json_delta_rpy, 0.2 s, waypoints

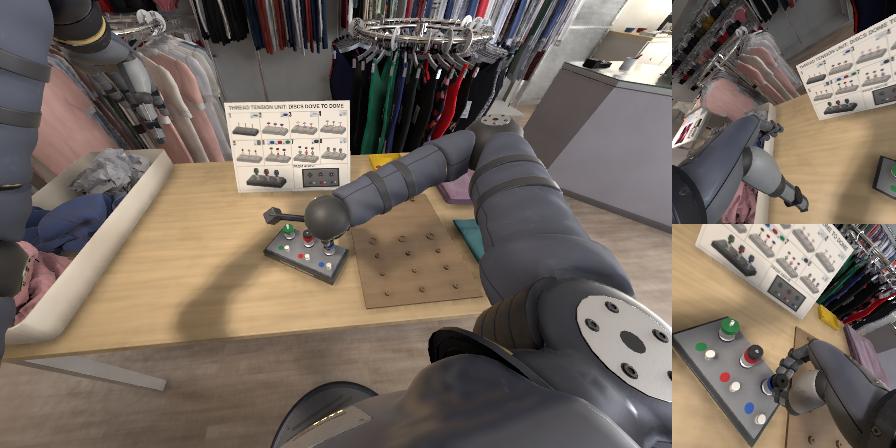R 444 -189 89, 0 0 -100, 83 -56 0, 18, tips 15 31 123, 23 63 125, 6 64 125, -10 43 55, -22 42 51. L 609 48 378, 0 0 -100, -100 0 0, 96, tips 15 12 123, 21 -106 124, 4 -106 125, -13 -107 122, -28 -104 102. Base. Camera 120 -37 545, 59 -32 -74, -47 -88 0

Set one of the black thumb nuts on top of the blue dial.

{"right": {"position": {"x": -0.1, "y": -0.2, "z": -1.2}, "rotation": {"roll": 0.2, "pitch": 0.3, "yaw": -8.0}, "grip": 0.03, "thumb": {"thumb_x": 1.2, "thumb_y": 13.1, "thumb_z": -4.0}, "index": {"index_x": -0.6, "index_y": -5.1, "index_z": -1.7}, "middle": {"middle_x": -0.2, "middle_y": -6.3, "middle_z": -2.4}, "ring": {"ring_x": -0.1, "ring_y": 0.3, "ring_z": -0.2}, "little": {"little_x": 0.5, "little_y": -0.5, "little_z": 0.8}}, "left": {"position": {"x": 0.1, "y": -0.7, "z": 0.0}}}
